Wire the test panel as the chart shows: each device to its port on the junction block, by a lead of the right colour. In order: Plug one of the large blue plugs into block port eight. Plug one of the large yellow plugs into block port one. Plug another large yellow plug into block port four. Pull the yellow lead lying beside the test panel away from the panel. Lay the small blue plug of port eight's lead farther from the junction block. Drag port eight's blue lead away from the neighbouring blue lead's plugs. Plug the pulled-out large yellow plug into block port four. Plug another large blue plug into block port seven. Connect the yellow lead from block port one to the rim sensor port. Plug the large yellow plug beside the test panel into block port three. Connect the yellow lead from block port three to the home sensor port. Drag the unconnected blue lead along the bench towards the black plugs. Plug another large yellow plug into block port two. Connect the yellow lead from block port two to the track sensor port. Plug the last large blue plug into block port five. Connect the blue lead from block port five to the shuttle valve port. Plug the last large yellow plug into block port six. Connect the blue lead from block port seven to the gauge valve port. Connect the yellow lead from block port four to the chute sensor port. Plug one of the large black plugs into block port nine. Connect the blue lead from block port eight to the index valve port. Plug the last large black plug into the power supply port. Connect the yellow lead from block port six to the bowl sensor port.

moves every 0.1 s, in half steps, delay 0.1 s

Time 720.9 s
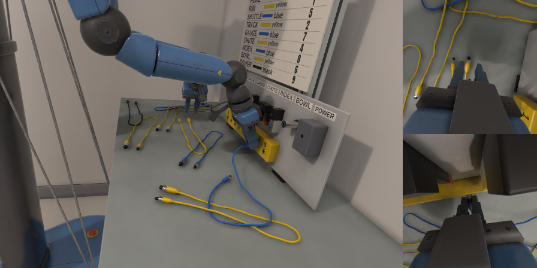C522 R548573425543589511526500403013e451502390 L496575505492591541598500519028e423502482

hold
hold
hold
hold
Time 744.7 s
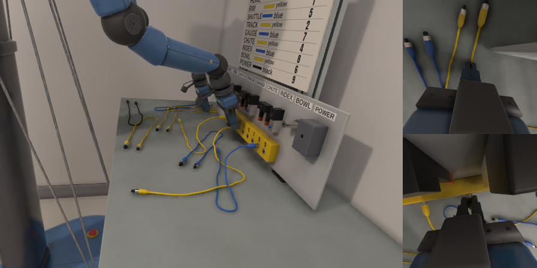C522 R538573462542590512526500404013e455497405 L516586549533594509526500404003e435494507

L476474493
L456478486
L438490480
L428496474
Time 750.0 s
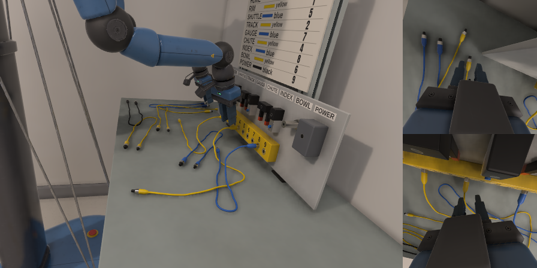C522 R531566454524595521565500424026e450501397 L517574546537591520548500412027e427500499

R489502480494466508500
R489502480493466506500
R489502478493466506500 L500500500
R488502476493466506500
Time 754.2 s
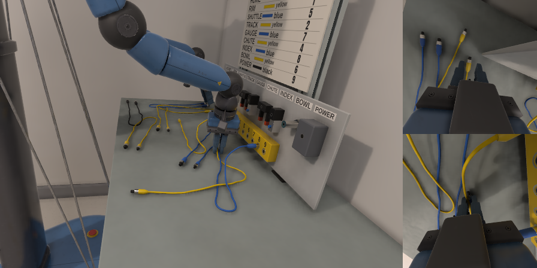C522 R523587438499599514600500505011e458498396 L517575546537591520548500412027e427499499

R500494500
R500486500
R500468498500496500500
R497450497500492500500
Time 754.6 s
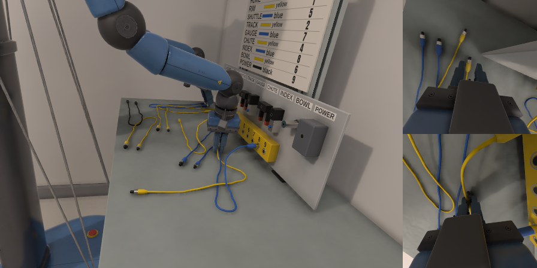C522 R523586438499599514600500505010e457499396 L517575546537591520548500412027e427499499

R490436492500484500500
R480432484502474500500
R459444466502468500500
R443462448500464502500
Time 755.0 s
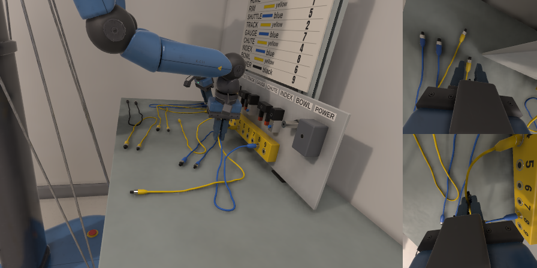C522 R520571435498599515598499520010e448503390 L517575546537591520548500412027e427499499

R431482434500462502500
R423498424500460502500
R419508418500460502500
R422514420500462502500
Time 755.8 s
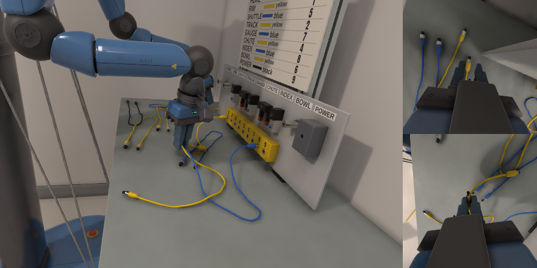C522 R491572405489599513574499567010e421507378 L517574546537591520548500412027e427499499

R470548470498472500500
R486546485500482500500
R495540495500492500500
R500530500
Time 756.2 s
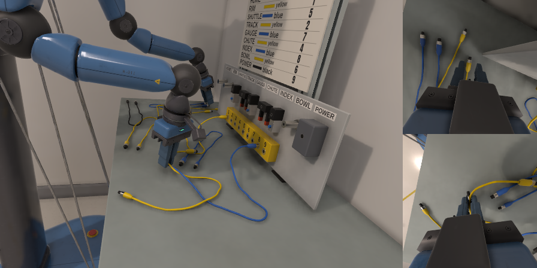C522 R484583398486598511558500581010e417506378 L517575546537591520548500412027e427499499

R500518500
R502508500500500500515
hold
R500500500
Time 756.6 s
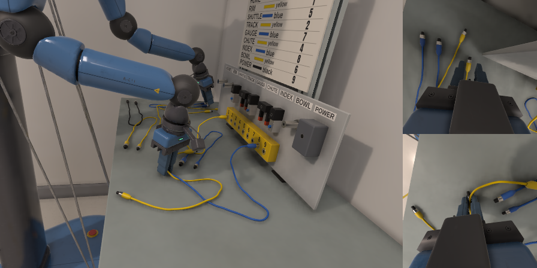C522 R485587398486598510558500582010e418506378 L517575546537591520548500412027e427499499

hold
hold
R500494500
R500484500
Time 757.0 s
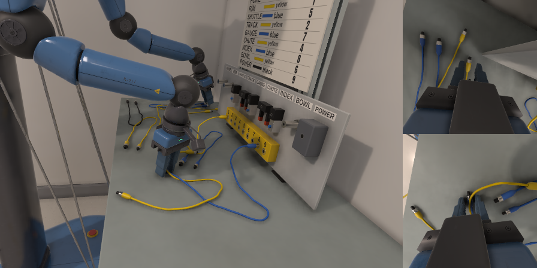C522 R485587398486598510558500582025e418506378 L517575546537591520548500412027e427499499

R500464500
R500448500
R498436500
R498434500
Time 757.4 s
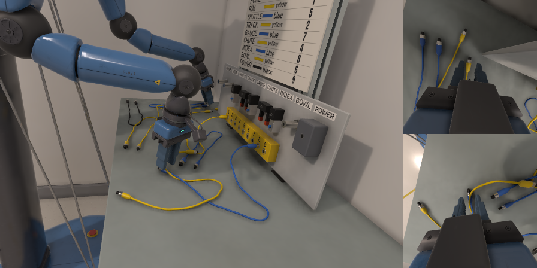C522 R485578398486599510558500582025e415506377 L517575546537591520548500412027e427499499

R500442500
R500456500
R500474500
R500490500
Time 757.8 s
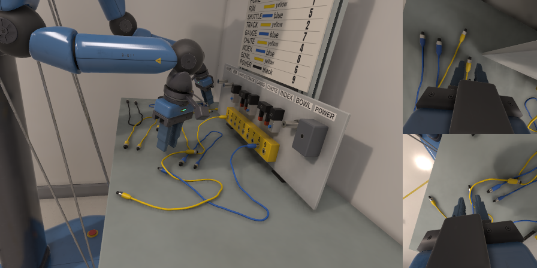C522 R485567398486599510558500582025e414506377 L517575546537591520548500412027e427499499

R500496500
hold
hold
hold
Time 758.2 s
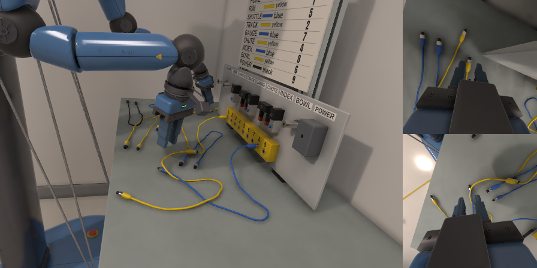C522 R485566398486598510558500582025e414506377 L517575546537591520548500412027e427499499

hold
R500500500500504500497
R501502498500516500500
R505502497500526500500
R505502497500532500500
R507502496500534498496
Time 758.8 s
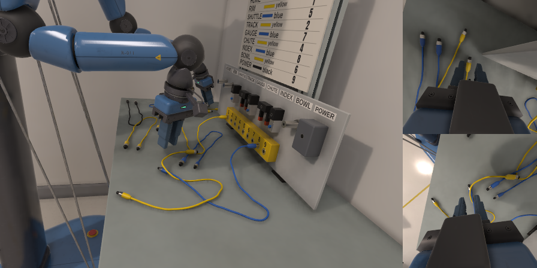C522 R485566397487598512566500575022e414506377 L517575546537591520548500412027e427499499

R507502494500536498500
R507502494500538500500
R507502496500538500500
R507504496500538500500
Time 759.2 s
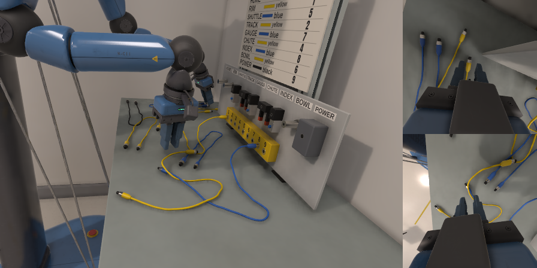C522 R487567396491599515584500554018e413506377 L517575546537591520548500412027e427499499

R507504494500538500500
R507502494498536500500
R507502496498536500500
R507502496500538500500
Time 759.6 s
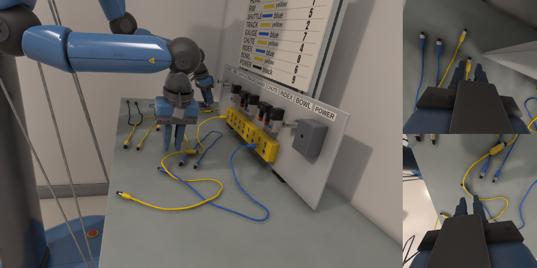C522 R489568395496599516597500524018e412506378 L517575546537591520548500412027e427499499

R507502494500538500500
R509502494500536498500
R509502494500536498500
R507502494500538500500
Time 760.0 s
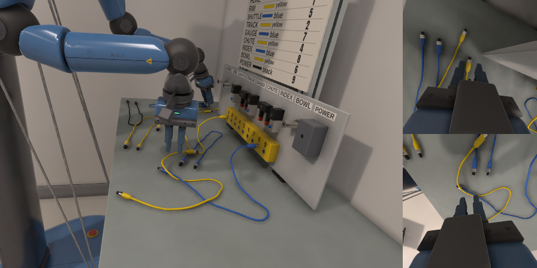C522 R490568394500599517600500499018e411506378 L517575546537591520548500412027e427499499

R507502494500538500500
R507502494500536500500
R507502494500536500500
R507504494498538500500
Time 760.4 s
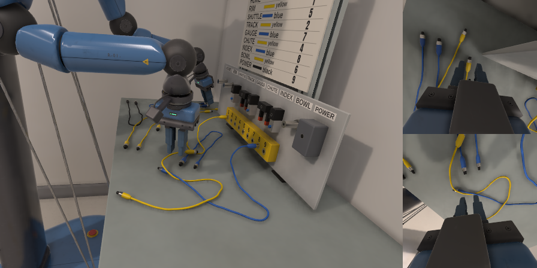C522 R492569393505599516595500468018e409505378 L517575546537591520548500412027e427499499

R507504494498538500500
R507502494500536500500
R507502494500536500500
R508502492500538500500
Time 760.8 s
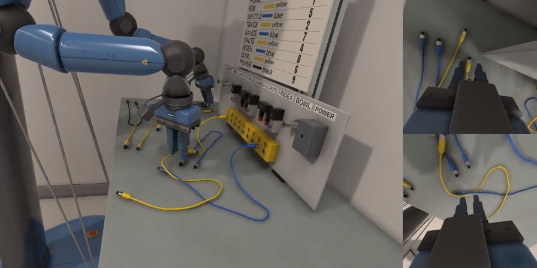C522 R493570392509599513584500445018e409505378 L517575546537591520548500412027e427499499

R506502492500538500500
R506502492500538500500
R507502494500536500500
R507502494500536500500
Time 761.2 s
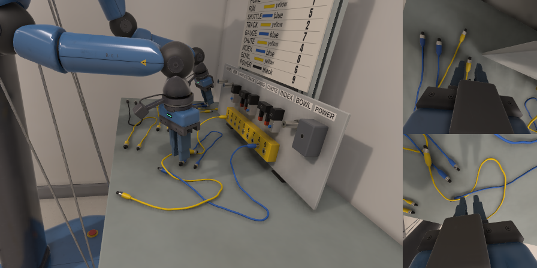C522 R495570390512599510561500421018e409505378 L517575546537591520548500412027e427499499

R506502492500538500500
R506502492500538500500
R507502494500536500500
R507502494500536500500
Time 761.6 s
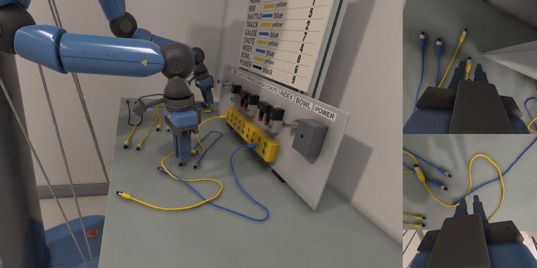C522 R497571389514599506540500408018e409505377 L517575546537591520548500412027e427499499

R506502492500538500500
R506502492500538502500
R504504493499536502500
R505504495498536500500
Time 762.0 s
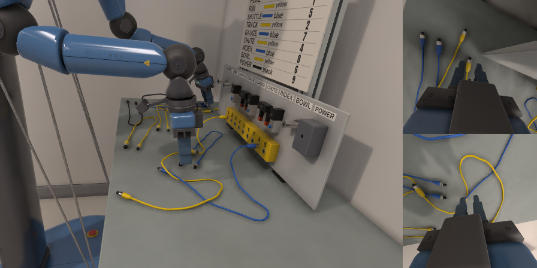C522 R498571387515599502508500400018e411506377 L517575546537591520548500412027e427499499

R505502495500538500500
R506502492500538500500
R506502492500536500500
R506502492500536500500
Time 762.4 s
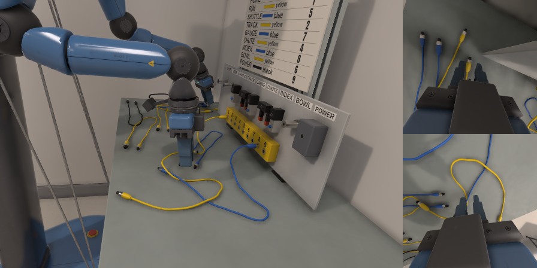C522 R499572386514599497483500401018e412506377 L517575546537591520548500412027e427499499

R504502493500536500500
R505502495500536500500
R505502495500534500500
R503502495500532500500
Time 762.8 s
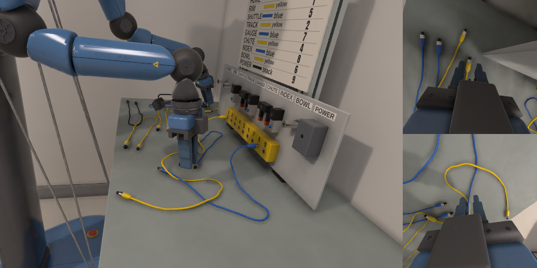C522 R501573385513599494457500410018e414506378 L517575546537591520548500412027e427499499

R503502495500530500500
R505504495500530500500
R503508495500528500500
R503510495500522500500
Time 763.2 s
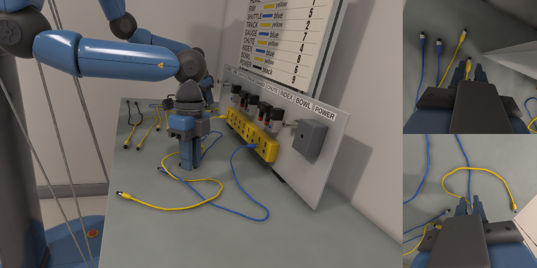C522 R502574383511599491434500425018e417506378 L517575546537591520548500412027e427499499

R503512497500516500500
R501512498502510500500
R500510498502506500500
R500508500
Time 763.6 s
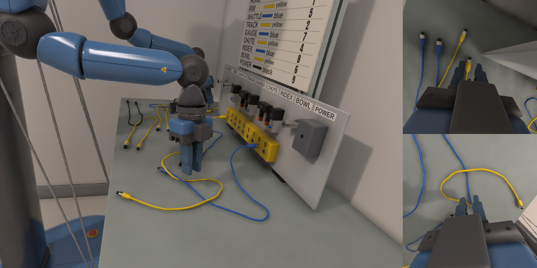C522 R502576383510599490427500432018e418506378 L517575546537591520548500412027e427499499

R500504500
hold
hold
hold
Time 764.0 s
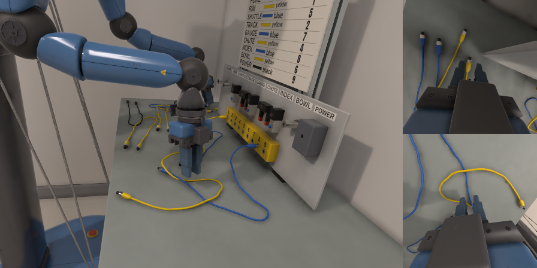C522 R502577383510599490426501433018e418506378 L517575546537591520548500412027e427499499

R502506500
R502514500
R504526499
R505536497
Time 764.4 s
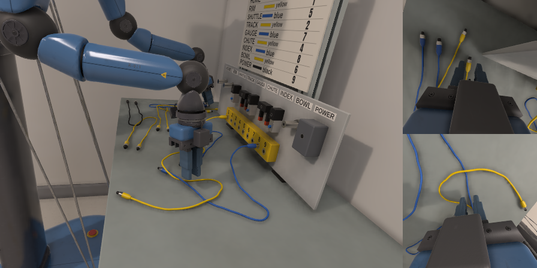C522 R503580383510599490426501433018e419506378 L517575546537591520548500412027e427499499

R503534497
R502526500
R500516500498502500500
R498510500
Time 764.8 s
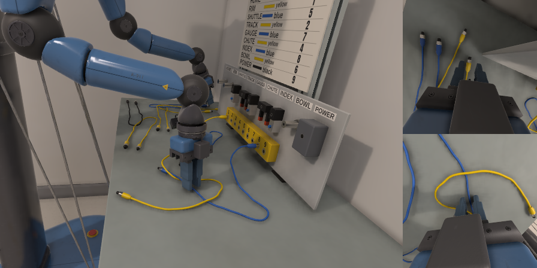C522 R503587382510599490426500433018e421507379 L517575546537591520548500412027e427499499

R500504500500500500500
hold
hold
R500498500500500500482
hold
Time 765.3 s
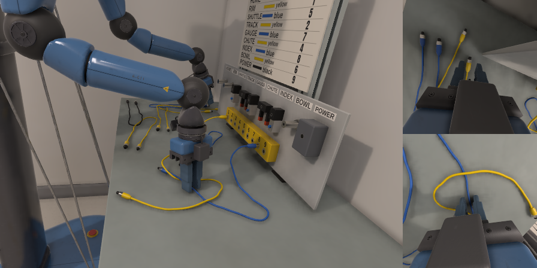C522 R503587382509599489426500433018e422507379 L517575546537591520548500412027e427499499

R498500500
hold
hold
hold
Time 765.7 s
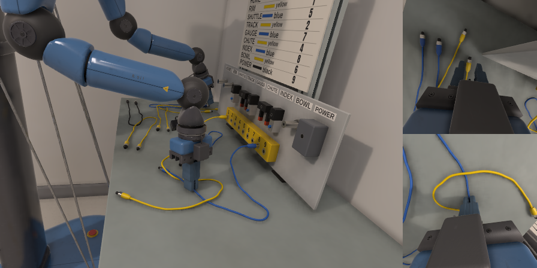C522 R503587382509599489426500433004e422507379 L517575546537591520548500412027e427499499

hold
R500494500
R500486500
R500470500
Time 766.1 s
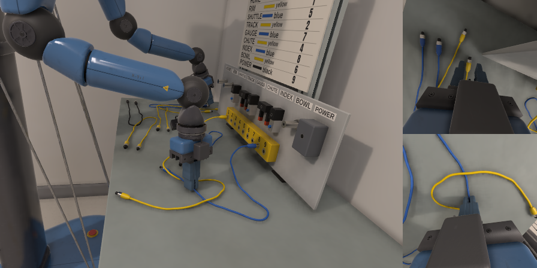C522 R503586382509599489426500433004e422507379 L517575546537591520548500412027e427499499

R501454498500498500500
R506454490500492500500
R512464483500484500500
R520480473500474500500
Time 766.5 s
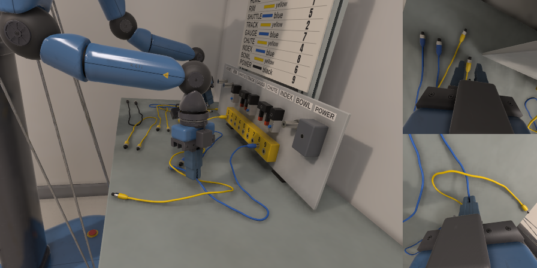C522 R504578381510599490429500430004e420507378 L517575546537591520548500412027e427499499

R523492466500466500500
R510498471500462500500
R494500481500462500500
R482502492498464500500
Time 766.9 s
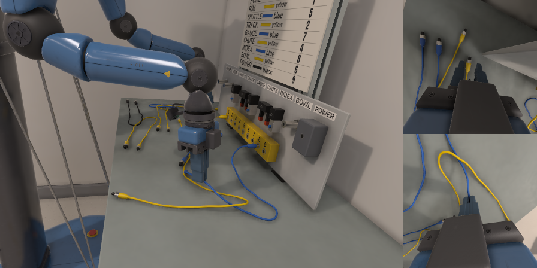C522 R507576374512599494452500412004e420507379 L517575546537591520548500412027e427499499

R477506497498468500500
R480520501500478500500
R488534501500488500500
R496542499
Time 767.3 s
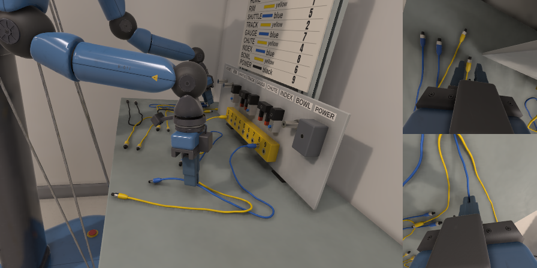C522 R503579374513599495468500405004e417506379 L517575546537591520548500412027e427499499

R500542498
R502528500
R500514500502500500516
hold
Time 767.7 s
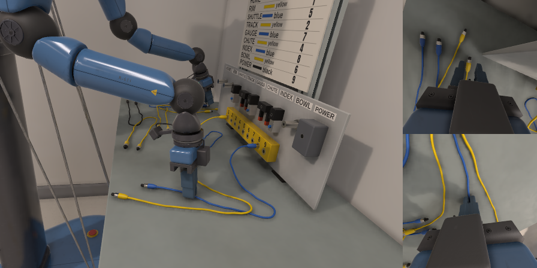C522 R503587374513599495469500405004e418506379 L517575546537591520548500412027e427499499

hold
hold
R500500500
hold
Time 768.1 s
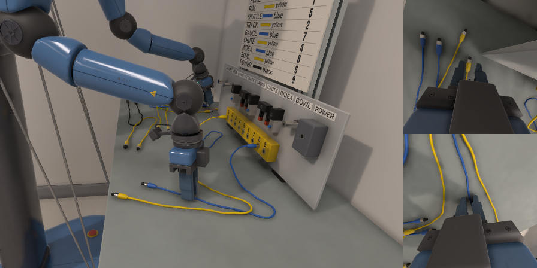C522 R503587374513599496469500405020e418506379 L517575546537591520548500412027e427499499

R500498500
R500488500
R498474500
R500448500
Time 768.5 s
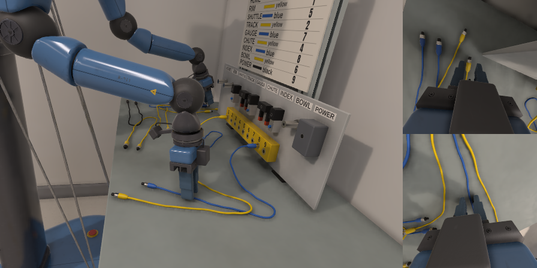C522 R503585374513599496469500405020e418506379 L517575546537591520548500412027e427499499

R500424500
R500414500
R500418500
R500440500
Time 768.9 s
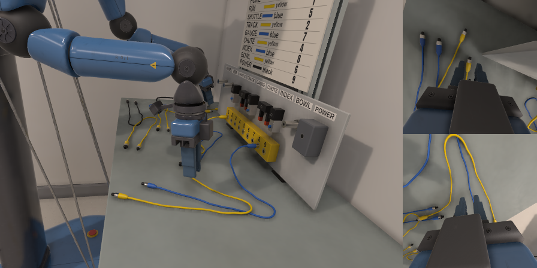C522 R503569374513599496469500405020e415506379 L517575546537591520548500412027e427499499

R500466500
R500484500
hold
hold
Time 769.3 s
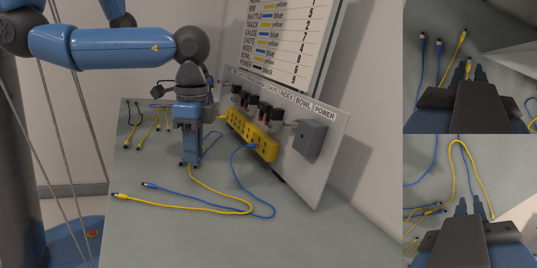C522 R503562374513599496469500405020e415506379 L517575546537591520548500412027e427499499

hold
R500500502500498500500
R501500506500494498505
R501502514499484496500
R501504522497476495508
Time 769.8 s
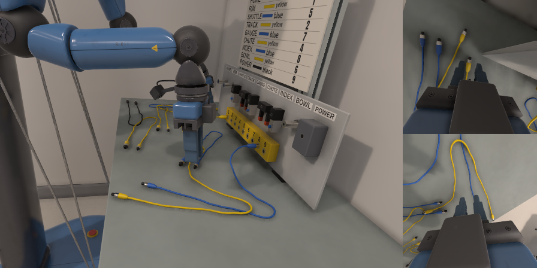C522 R503563376515599497475500403020e415506379 L517575546537591520548500412027e427499499

R501504531499470494500
R502504534501464494500
R503504538500462492500
R503504538500464492500
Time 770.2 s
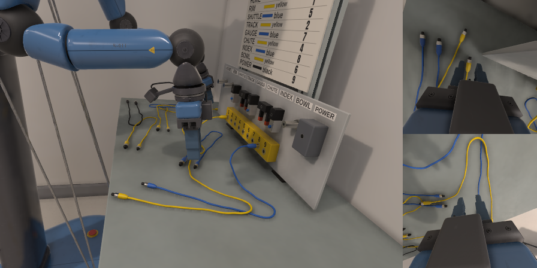C522 R503563382519598499497500400028e413506378 L517575546537591520548500412027e427499499

R502504536500464492500
R500504537501464494500
R501504539503462493500
R501504539503462493500
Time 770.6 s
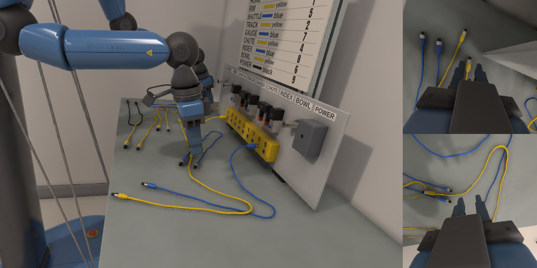C522 R504564390524597506524500403028e410506377 L517575546537591520548500412027e427499499

R501504539504464493500
R501504539504464493500
R500504537504464493500
R501504539504464493500
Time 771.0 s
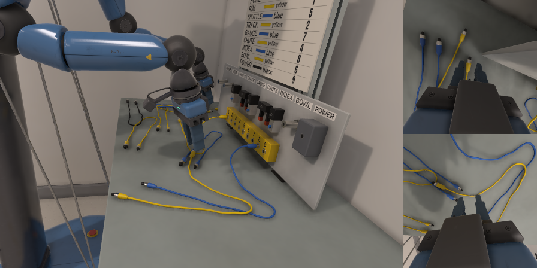C522 R504565399526595515551500414028e410505376 L517575546537591520548500412027e427499499

R501504539505462495500
R501504539505462495500
R499504539505464495500
R499504539507464494500
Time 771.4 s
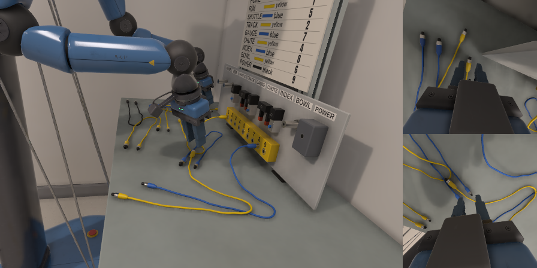C522 R504567409524593527575500434028e412506376 L517575546537591520548500412027e427499499

R498504537507464496500
R498504535507466496500
R498502533505468497500
R498502533505468497500
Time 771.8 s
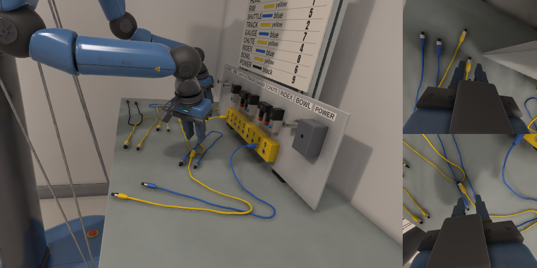C522 R503568416519591536588500453028e414506377 L517575546537591520548500412027e427499499

R499504533508468498500
R497506531506470499500
R498510527506474499500
R497514523506478499500
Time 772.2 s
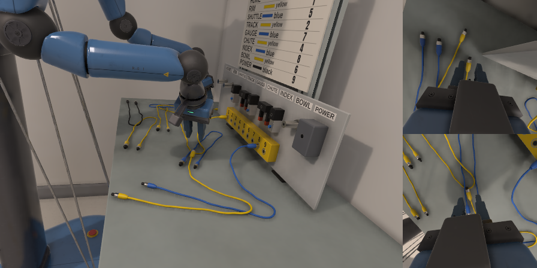C522 R503569423511589544597500475028e419506378 L517575546537591520548500412027e427499499

R497518515504484499500
R498520511502490500500
R499516504500494500500
R500510502
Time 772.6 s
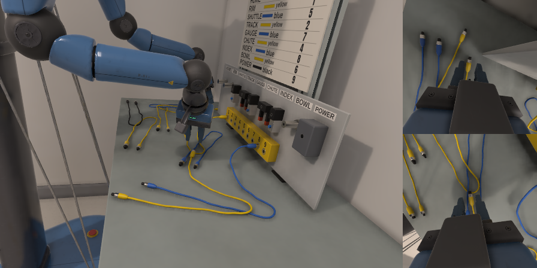C522 R503573426507588547599500486028e422507378 L517575546537591520548500412027e427499499

R500506500
R500502500
hold
hold
R500508500500500500497
